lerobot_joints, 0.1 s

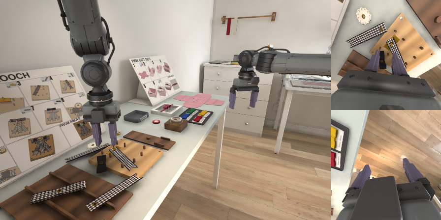R joints 15 -9 -31 77 6 -95 27, 463 12 74, 0 0 -100, 0 -100 0, 94. L joints 10 88 -56 91 -44 -3 -97, 258 595 66, -1 0 -100, -14 -99 0, 36. Torso joints 611. Base. Camera -258 500 344, 93 -16 -34, -17 -98 -1
{"right_j1.pos": 15.4, "right_j2.pos": -9.1, "right_j3.pos": -31.4, "right_j4.pos": 77.4, "right_j5.pos": 5.5, "right_j6.pos": -95.3, "right_j7.pos": 27.1, "right_grip.pos": 100, "left_j1.pos": 9.7, "left_j2.pos": 87.8, "left_j3.pos": -56.1, "left_j4.pos": 91.3, "left_j5.pos": -44.0, "left_j6.pos": -3.2, "left_j7.pos": -96.8, "left_grip.pos": 38, "t1.pos": 611.5, "forward.pos": 0.0, "left.pos": 0.0, "turn_left.pos": 0.0}

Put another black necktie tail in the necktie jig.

{"right_j1.pos": 15.4, "right_j2.pos": -9.1, "right_j3.pos": -31.4, "right_j4.pos": 77.4, "right_j5.pos": 5.5, "right_j6.pos": -95.3, "right_j7.pos": 27.1, "right_grip.pos": 100, "left_j1.pos": 11.0, "left_j2.pos": 86.7, "left_j3.pos": -55.4, "left_j4.pos": 88.1, "left_j5.pos": -45.8, "left_j6.pos": -2.0, "left_j7.pos": -107.8, "left_grip.pos": 38, "t1.pos": 611.5, "forward.pos": 0.1, "left.pos": -0.1, "turn_left.pos": 0.0}
